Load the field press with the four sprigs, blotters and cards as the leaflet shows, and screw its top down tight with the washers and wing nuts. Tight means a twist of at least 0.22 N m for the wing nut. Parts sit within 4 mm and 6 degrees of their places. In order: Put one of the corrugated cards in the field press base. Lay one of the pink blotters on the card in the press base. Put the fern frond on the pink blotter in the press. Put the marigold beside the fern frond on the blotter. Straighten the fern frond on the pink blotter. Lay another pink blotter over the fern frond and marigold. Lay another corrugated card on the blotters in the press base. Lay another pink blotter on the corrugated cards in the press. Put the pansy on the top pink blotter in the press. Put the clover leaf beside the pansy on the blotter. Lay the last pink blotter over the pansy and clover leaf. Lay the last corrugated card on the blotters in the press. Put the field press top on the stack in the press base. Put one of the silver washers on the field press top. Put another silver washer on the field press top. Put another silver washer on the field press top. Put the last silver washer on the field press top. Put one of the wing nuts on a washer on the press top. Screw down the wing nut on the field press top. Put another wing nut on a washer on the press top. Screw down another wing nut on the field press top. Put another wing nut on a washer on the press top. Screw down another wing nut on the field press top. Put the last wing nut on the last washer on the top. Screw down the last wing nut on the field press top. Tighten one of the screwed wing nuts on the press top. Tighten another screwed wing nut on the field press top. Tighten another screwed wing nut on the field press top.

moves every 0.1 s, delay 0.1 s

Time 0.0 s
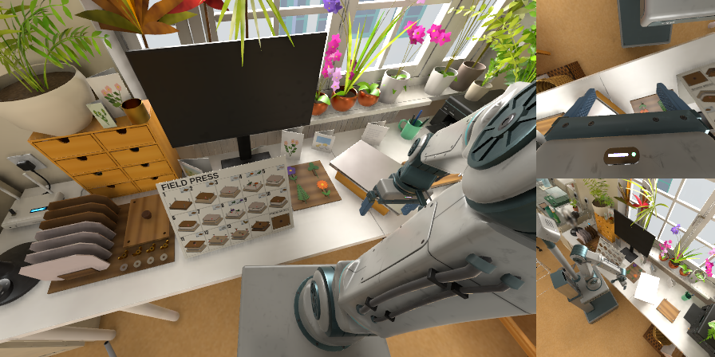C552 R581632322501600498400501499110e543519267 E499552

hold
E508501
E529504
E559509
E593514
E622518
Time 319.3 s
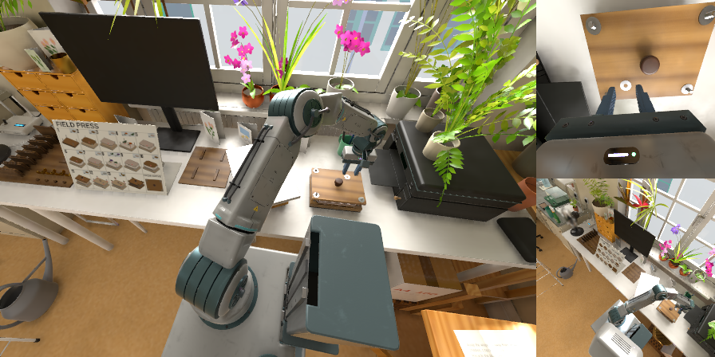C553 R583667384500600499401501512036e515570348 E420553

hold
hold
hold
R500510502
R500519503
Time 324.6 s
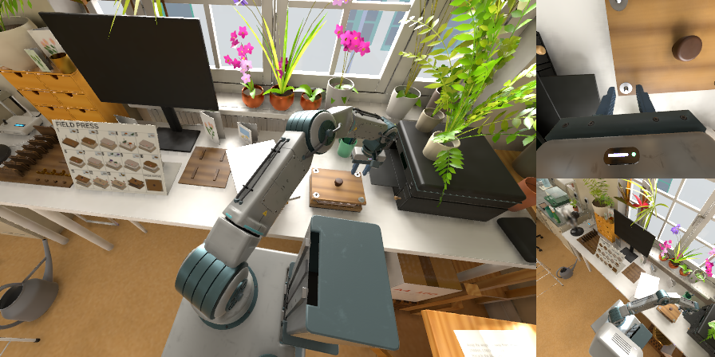C553 R595672389500600499401501512037e525582348 E420553

R499469500
R499477499
R500487499
hold
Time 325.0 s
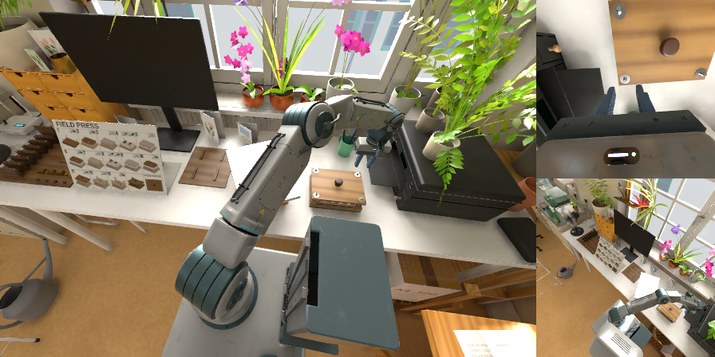C553 R595659389500600499401501512037e523576347 E420553

hold
hold
hold
B503500501
B511500501
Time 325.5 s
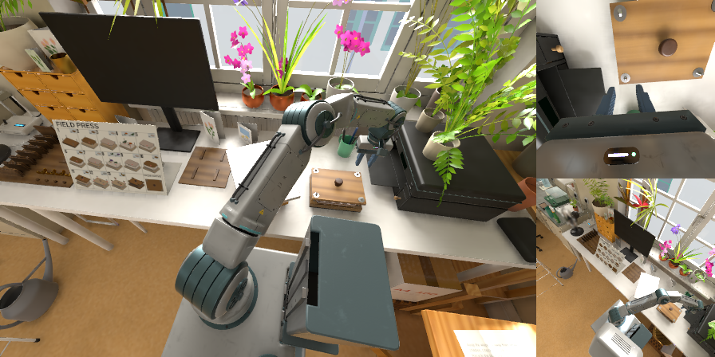C553 R595658388500600498401500512037e523575347 E420553

B523500500
R499499500 B535500500
B546500499
B555500499
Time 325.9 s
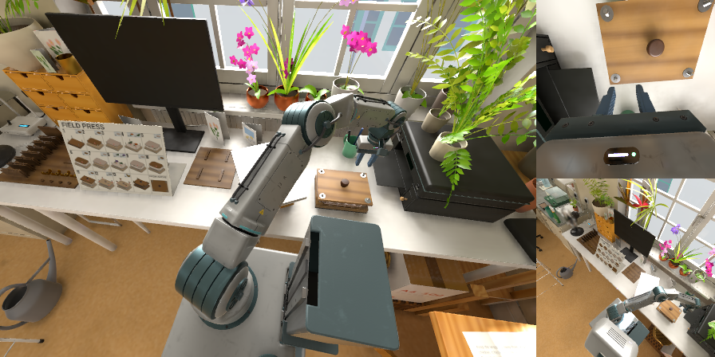C553 R595658388500600499401500512037e522575347 E420553

B562500499
B566500499
B568500499
B568500499
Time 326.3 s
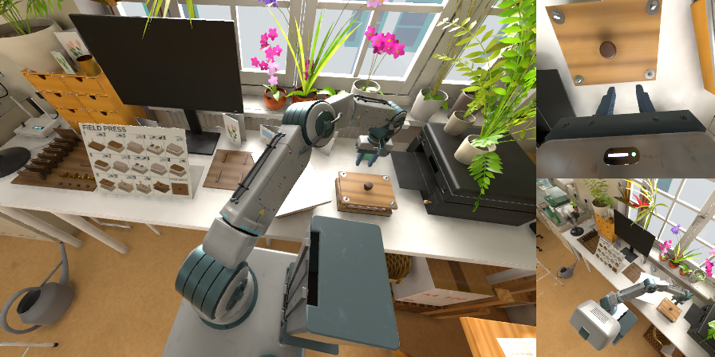C553 R595658388500600498401500512037e523575347 E420553

B566500499
B561500499
B554500499
B545500500
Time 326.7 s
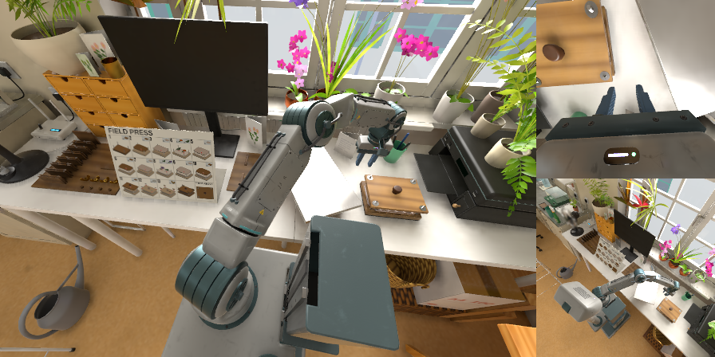C553 R595658388500600498401501512037e523575347 E420553

B534500500
B522500500
B510500500
hold
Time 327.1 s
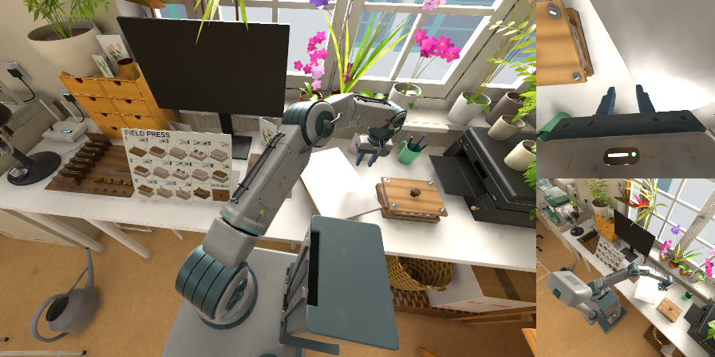C553 R595658388501600498401501512037e523575347 E420553

hold
hold
hold
hold
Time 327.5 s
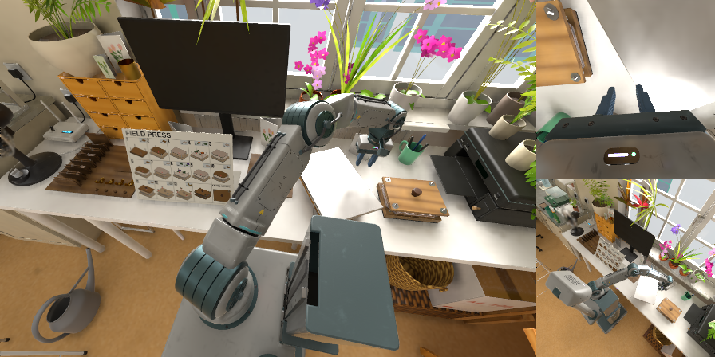C553 R595658388500600498401501512037e523575347 E420553

hold
R487498496500501500494
R472496492500503500500
R455492486500504500500
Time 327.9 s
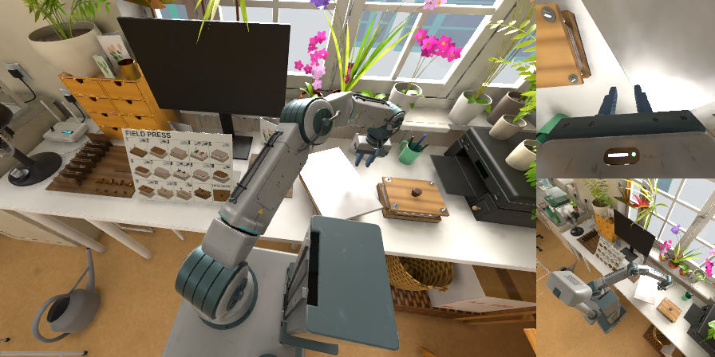C553 R591658387500600499401500513031e521574347 E420553

R443490482500505500500
R435488480500506500500
R432487480500506500500
R433489481499506500500
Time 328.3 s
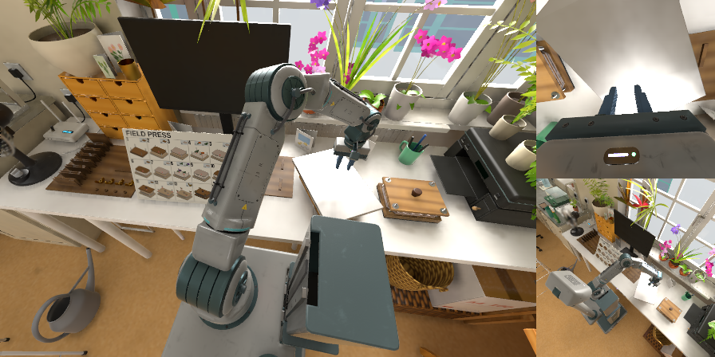C553 R568654380501600499402501521031e504556344 E420553

R433491482499506501500
R433492483499507501500e454472480
R433493483499507500500
R432495485499506500500
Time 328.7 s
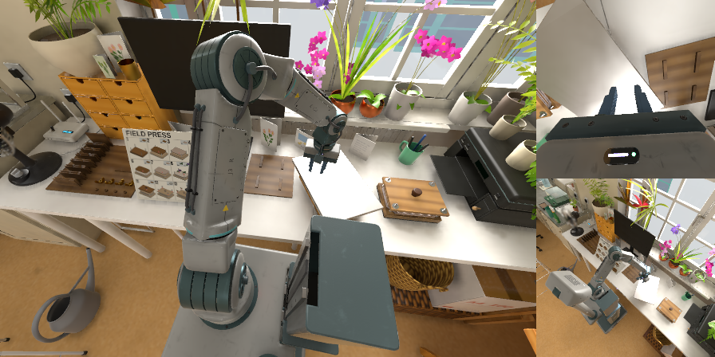C553 R540650373500600499404500530031e484541336 E420553

R432496487500506501500
R432497489500506501500
R431497490499506500500
R430497492499507500500
